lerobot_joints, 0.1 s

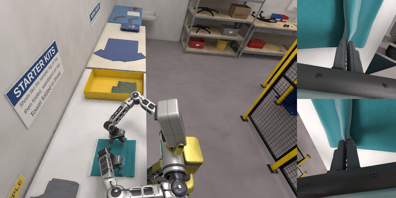R joints 97 45 -114 99 114 -88 -42, 355 -216 866, -47 0 -88, 88 0 -47, 4. L joints 90 9 -105 81 118 -85 -23, 358 -4 867, -46 1 -89, -89 0 46, 4. Torso joints 378. Base. Camera 295 496 2010, -9 -72 -68, -99 3 11
{"right_j1.pos": 96.6, "right_j2.pos": 44.8, "right_j3.pos": -114.4, "right_j4.pos": 98.7, "right_j5.pos": 113.9, "right_j6.pos": -88.1, "right_j7.pos": -41.5, "right_grip.pos": 3, "left_j1.pos": 90.0, "left_j2.pos": 9.5, "left_j3.pos": -105.2, "left_j4.pos": 81.2, "left_j5.pos": 118.4, "left_j6.pos": -85.3, "left_j7.pos": -23.1, "left_grip.pos": 3, "t1.pos": 377.6, "forward.pos": 0.0, "left.pos": 0.0, "turn_left.pos": 0.0}

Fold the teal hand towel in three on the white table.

{"right_j1.pos": 94.3, "right_j2.pos": 43.1, "right_j3.pos": -114.4, "right_j4.pos": 95.1, "right_j5.pos": 113.7, "right_j6.pos": -87.7, "right_j7.pos": -43.5, "right_grip.pos": 0, "left_j1.pos": 87.9, "left_j2.pos": 8.3, "left_j3.pos": -105.6, "left_j4.pos": 77.4, "left_j5.pos": 117.9, "left_j6.pos": -85.8, "left_j7.pos": -25.7, "left_grip.pos": 0, "t1.pos": 377.7, "forward.pos": -0.2, "left.pos": 0.0, "turn_left.pos": 0.0}
